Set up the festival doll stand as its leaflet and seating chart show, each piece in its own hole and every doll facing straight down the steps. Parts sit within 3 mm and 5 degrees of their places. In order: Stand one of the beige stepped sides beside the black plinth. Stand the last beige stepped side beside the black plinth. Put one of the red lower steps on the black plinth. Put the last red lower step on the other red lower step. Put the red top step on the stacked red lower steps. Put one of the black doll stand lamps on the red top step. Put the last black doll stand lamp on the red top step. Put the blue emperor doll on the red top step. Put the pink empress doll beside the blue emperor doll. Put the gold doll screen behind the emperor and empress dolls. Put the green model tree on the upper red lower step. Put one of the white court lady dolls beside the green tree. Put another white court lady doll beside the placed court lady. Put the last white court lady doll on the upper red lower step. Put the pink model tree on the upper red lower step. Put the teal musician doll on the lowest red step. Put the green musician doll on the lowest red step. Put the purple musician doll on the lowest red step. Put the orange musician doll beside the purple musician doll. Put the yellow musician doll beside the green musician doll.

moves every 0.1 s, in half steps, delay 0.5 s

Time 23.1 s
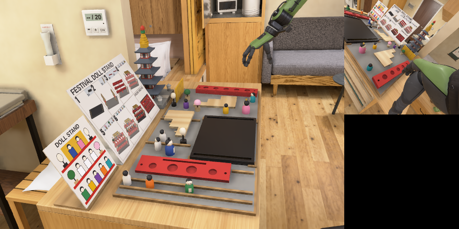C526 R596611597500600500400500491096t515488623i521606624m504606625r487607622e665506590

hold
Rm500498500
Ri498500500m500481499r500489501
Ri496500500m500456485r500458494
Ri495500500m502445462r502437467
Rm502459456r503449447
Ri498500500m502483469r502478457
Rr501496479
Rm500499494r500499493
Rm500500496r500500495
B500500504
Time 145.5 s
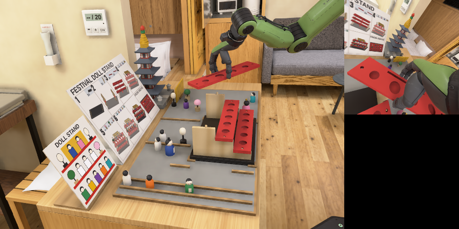C526 R541595524502600498451502587064t513506624i523585626m506585625r490543556e613570538

R465518427493454500500
R461518408492444502500
R460514395492440504500
R463510395494438508500
R465514399496440512500
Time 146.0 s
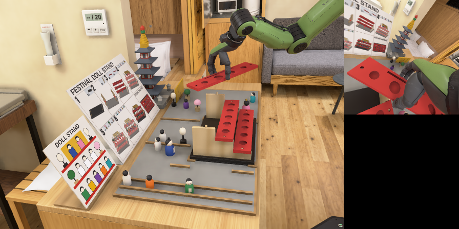C526 R539596519502600497442504581064t513506624i523585626m506585625r490543556e613571536

R469522411498448513500
R482534441499466512500
R495540475498482506500
R503532495
R503516499499498502500
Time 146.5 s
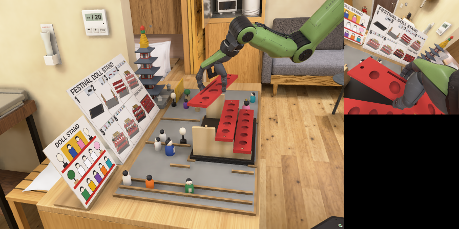C526 R529600495501600493409504542064t513506624i523585626m506585625r490543556e612576522

hold
hold
hold
hold
hold
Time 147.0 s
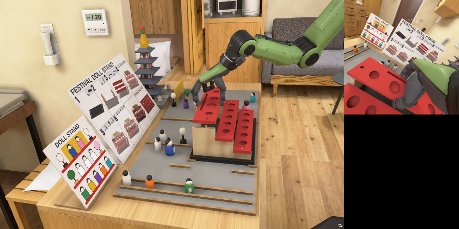C526 R527607487498600492403500526064t513506624i523585626m506585625r490543556e615578518

hold
hold
hold
hold
hold
hold
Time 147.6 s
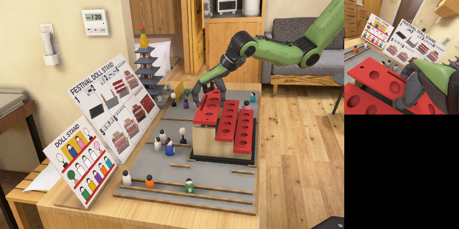C526 R527608487497600492403499526064t513506624i523585626m506585625r490543556e616579518

R501500498t503545489i499478497
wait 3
R498500499501500498500
R496500499501502496500
R494500498501502496500t506545490
R497504498
R500504500
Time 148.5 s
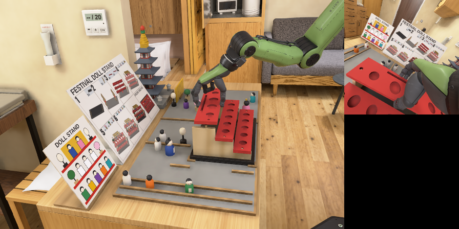C526 R527608487497600492403499526064t511507624i524585626m506585625r490543556e616579518

R502504501
R502504501
R500508500t507545490m499480496
R498512499
R500516500499500497500
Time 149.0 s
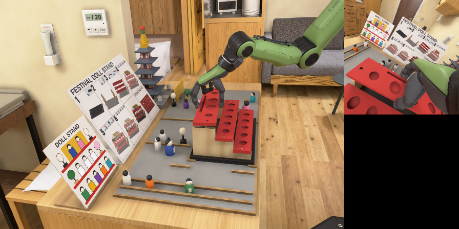C526 R526609487500600492404502526064t511507624i524585626m506585625r490543556e614578517

R498500499500500500500
hold
hold
hold
hold
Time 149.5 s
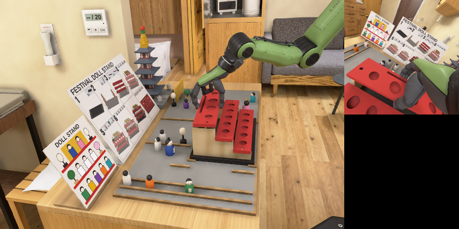C526 R526609486499600492404501526064t512507624i524585626m506585625r490543556e614578517

hold
hold
R500494500
R502488501
R500486500
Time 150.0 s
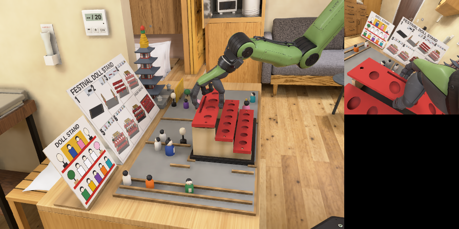C526 R525609486499600492403501526064t513507624i524585626m506585625r490543556e614578517

hold
hold
hold
hold
R500486500502500501500
R500470500
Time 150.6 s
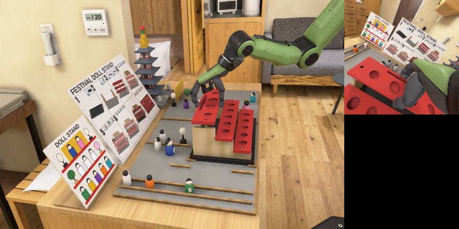C526 R526607487499600492404501526064t513507624i524585626m506585625r490543556e614578517

R500454500
R501450498503500502500
R503454499
R503464499
R503478499
hold
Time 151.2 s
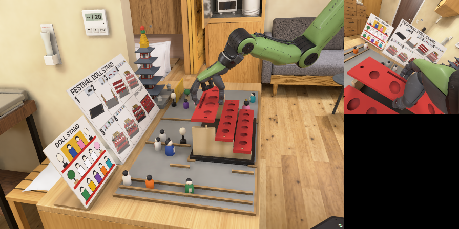C526 R525605487499600493404501526064t513507624i524585626m506585625r490543556e613578517

R500500500500500500500
R500500500
hold
R502510501e502510501
R500526500e502528501
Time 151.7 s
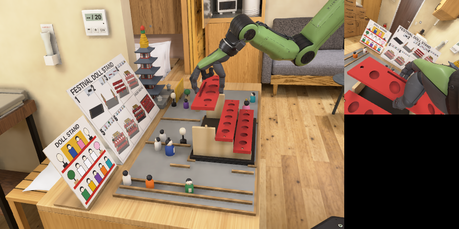C526 R526594486497600494404499526064t513507624i524585626m506585625r490543556e610576517

R500542500e502542501
R500548500e502546501
R501546498e502544501
R501536498e498542499
R501516498e498526499
R500502500
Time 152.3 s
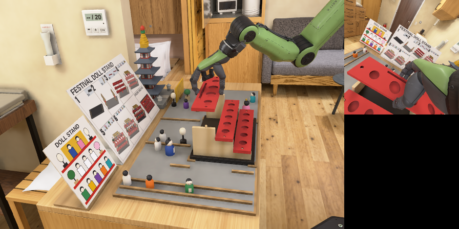C526 R526598487497600494404499526064t513507624i524585626m506585625r490543556e611580517

hold
hold
hold
hold
R502502501
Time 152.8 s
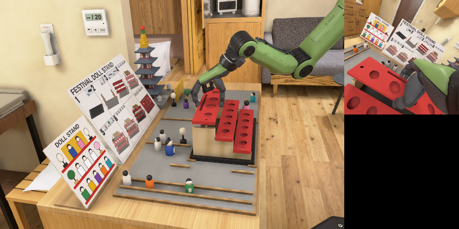C526 R526607486497600494404499526064t513507624i524585626m506585625r490543556e610588517

R503502502501502498500
hold
R502500501501500498500
R500504500
R500506500
R500506500
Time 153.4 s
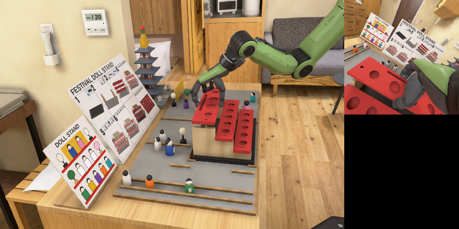C526 R526607486497600494404499526064t513507624i524585626m506585625r490543556e611588517

R502504501
R502506501
R500508500
R500510500
R501510498
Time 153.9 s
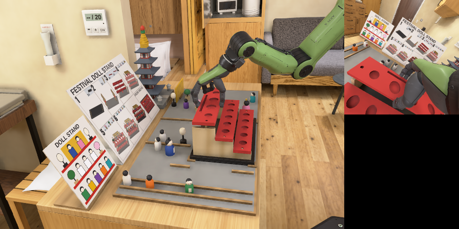C526 R526608487499600495404500527064t513507624i524585626m506585625r490543556e611588517

R501512498
R500512500499500497500
R498500499500500500500
hold
hold
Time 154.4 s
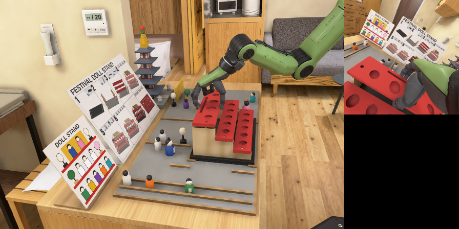C526 R526610487498600494404500527064t513507624i524585625m506585625r490543556e611589517

hold
hold
hold
hold
R500500500
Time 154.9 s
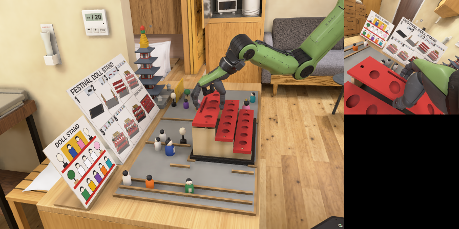C526 R526610487498600494404499526064t513507624i524585625m506585625r490543556e612589517

R500502500
R502504501
R502506501
hold
Rt504545490i498477497m500480496
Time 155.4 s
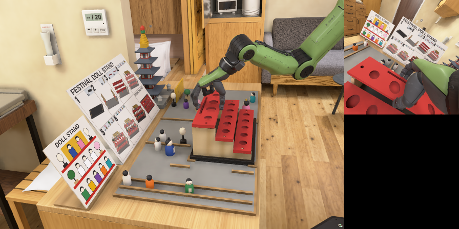C526 R526610487498600494404500526064t513507624i524585625m506585625r490543556e612589517

hold
hold
hold
Rt501526497i499487499m500489498
Rt500502500i500499500m500499500
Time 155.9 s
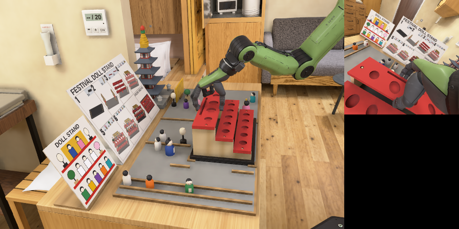C526 R526611487498600494404499527064t513506624i524585625m506585625r490543556e612589518

Rt500499500i500501500m500501500
Rt500498500i500502500m500502500
Rt500497500i500503500m500503500
Rt501493499i500507500m500507500r500499502
Rt501490499i500511500m500511500r500499505
Rt501494500i500507500m500507500r500497506
Rt501499501i500502500r500498506
Rm500499500r500499505
R501496498
R501490498t500501500r500500502
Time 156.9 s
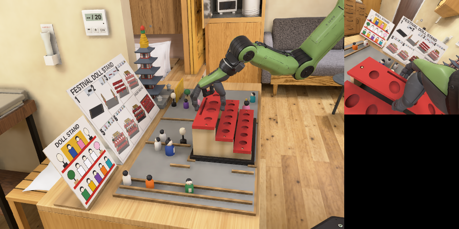C526 R526611487498600494404500526078t514499624i524592626m506592625r490542557e612589518

R501478498
R500460500502500501500
R500458500
R500476500
R500494500500500500500
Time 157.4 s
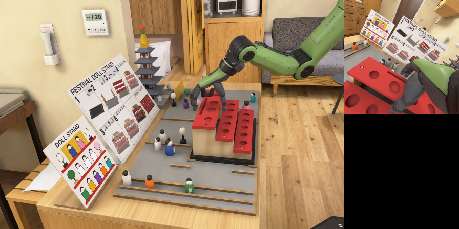C526 R526611487498600494404500526085t515496624i524596626m506596625r490540565e612589517

R500500500
hold
hold
hold
Rt500498500i498503500m499489499
